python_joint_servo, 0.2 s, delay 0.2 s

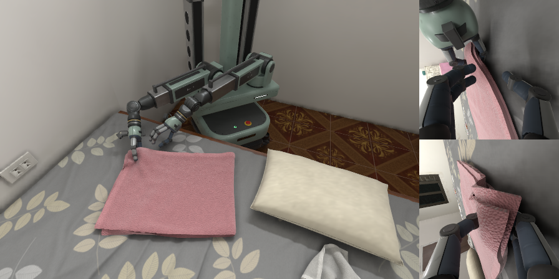R joints 73 89 62 59 -63 104, 404 -679 30, 86 -20 -47, -45 11 -88, 7, tips 0 -15 147, 12 10 147, -12 8 148. L joints -65 91 172 13 -33 -15, 358 -570 44, 25 -83 -51, -14 49 -86, 45, tips 0 31 146, 12 -30 146, -12 -31 146. Torso joints 83. Camera 1067 -612 775, -63 28 -73, 39 92 1
right.servo_j([1.268, 1.546, 0.062, 1.031, -1.094, 1.817])
right.gripper.move(0.007)
right.move_thumb(0.000, -0.015, 0.147)
right.move_index(0.012, 0.010, 0.147)
right.move_middle(-0.012, 0.008, 0.148)
left.servo_j([-1.139, 1.590, 0.172, 0.232, -0.568, -0.270])
left.gripper.move(0.045)
left.move_thumb(0.000, 0.031, 0.146)
left.move_index(0.012, -0.030, 0.146)
left.move_middle(-0.012, -0.031, 0.146)
torso.move(0.083)

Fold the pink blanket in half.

right.servo_j([1.268, 1.546, 0.062, 1.032, -1.096, 1.815])
right.gripper.move(0.000)
right.move_thumb(0.000, -0.002, 0.141)
right.move_index(0.012, 0.000, 0.144)
right.move_middle(-0.012, -0.003, 0.143)
left.servo_j([-1.150, 1.585, 0.182, 0.252, -0.557, -0.298])
left.move_thumb(0.000, 0.032, 0.146)
left.move_index(0.012, -0.031, 0.146)
left.move_middle(-0.012, -0.030, 0.147)
